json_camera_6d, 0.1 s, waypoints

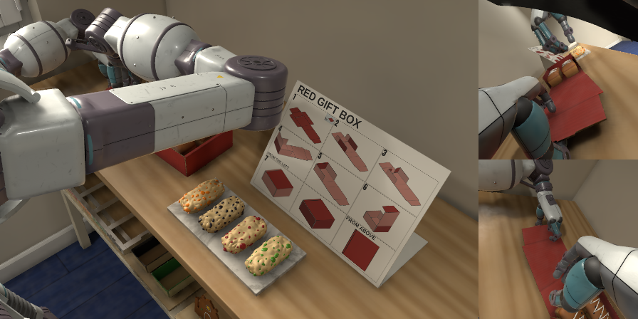R -312 -168 1349, -3 85 52, 15 -51 85, 25, tips 21 36 153, 30 81 155, 6 81 154. L -366 -216 1582, 28 83 49, -75 -12 65, 30, tips 24 -23 135, 24 -93 136, 8 -54 93. Base. Camera 938, 0 -73 -68
{"right": {"position": [-0.312, -0.168, 1.349], "rotation": [-0.988, -0.102, 0.114, 0.150, -0.509, 0.847], "gripper": 0.025, "thumb": [0.021, 0.036, 0.153], "index": [0.030, 0.081, 0.155], "middle": [0.006, 0.081, 0.154]}, "left": {"position": [-0.366, -0.216, 1.582], "rotation": [-0.595, 0.549, -0.587, -0.752, -0.122, 0.648], "gripper": 0.030, "thumb": [0.024, -0.023, 0.135], "index": [0.024, -0.093, 0.136], "middle": [0.008, -0.054, 0.093]}, "base": [0.000, 0.000, 0.000]}

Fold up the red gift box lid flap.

{"right": {"position": [-0.312, -0.168, 1.349], "rotation": [-0.988, -0.102, 0.114, 0.150, -0.509, 0.847], "gripper": 0.028, "thumb": [0.021, 0.031, 0.154], "index": [0.030, 0.088, 0.155], "middle": [0.006, 0.083, 0.155]}, "left": {"position": [-0.365, -0.217, 1.581], "rotation": [-0.594, 0.550, -0.587, -0.756, -0.132, 0.642], "gripper": 0.031, "thumb": [0.023, -0.023, 0.135], "index": [0.024, -0.093, 0.137], "middle": [0.008, -0.054, 0.093]}, "base": [0.000, 0.000, -0.001]}
